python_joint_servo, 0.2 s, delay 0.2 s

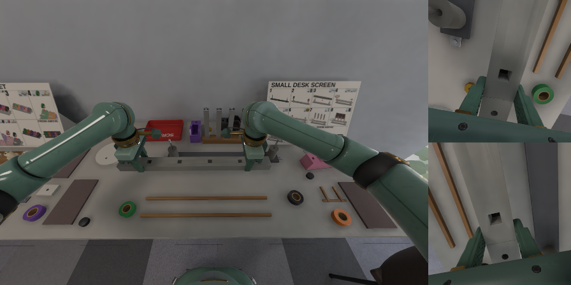R joints 71 29 -67 104 114 -129 22, 469 -119 112, 0 0 -100, 100 2 0, 42. L joints 59 48 -52 109 116 -132 8, 465 262 112, -1 1 -100, -100 -1 1, 42. Torso joints 294. Base. Head 0 47. Camera 164 0 549, 68 0 -73, 0 -100 0
right.servo_j([1.237, 0.510, -1.175, 1.809, 1.987, -2.245, 0.389])
right.gripper.move(0.042)
left.servo_j([1.037, 0.836, -0.901, 1.903, 2.020, -2.300, 0.147])
left.gripper.move(0.042)
torso.move(0.294)
base.move(0.000, 0.000, 0.000)
head.move(0.001, 0.821)

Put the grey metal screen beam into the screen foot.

right.servo_j([1.289, 0.661, -1.104, 1.789, 2.100, -2.289, 0.259])
right.gripper.move(0.032)
left.servo_j([1.240, 0.657, -1.037, 1.811, 2.131, -2.370, 0.328])
left.gripper.move(0.001)
